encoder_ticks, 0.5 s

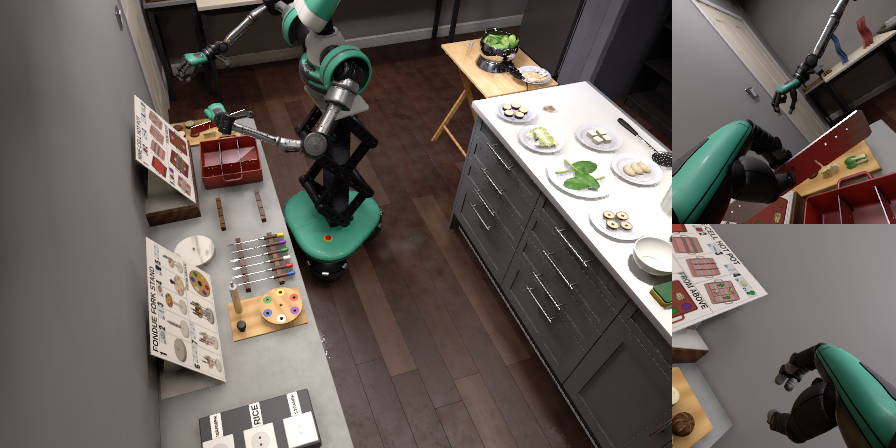R joints 30 91 -51 106 -73 -11 145, 543 -408 232, 67 0 -75, 70 34 63, 30, tips 15 24 125, 24 69 125, 6 70 125, -10 40 66, -22 39 60. L joints 46 29 -38 89 103 -65 -57, 492 -6 247, 2 -52 -85, -4 85 -53, 0, tips 15 -42 124, 24 -54 125, 6 -53 125, -10 -42 56, -22 -42 51. Torso joints 331. Base. Camera 759 1693 1435, -28 -61 -74, -91 42 0
2393,3087,1463,3257,1219,1920,3696,30,15,24,125,24,69,125,6,70,125,-10,40,66,-22,39,60,2572,2380,1610,3056,3223,1306,1397,0,15,-42,124,24,-54,125,6,-53,125,-10,-42,56,-22,-42,51,331,0,0,2048

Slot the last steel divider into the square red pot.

2393,3088,1463,3259,1229,1920,3686,30,15,25,125,24,69,125,6,69,125,-10,40,65,-21,39,60,2571,2381,1612,3058,3224,1306,1397,0,16,-62,115,22,-44,121,6,-43,119,-10,-43,56,-22,-42,51,331,-1,-29,2051
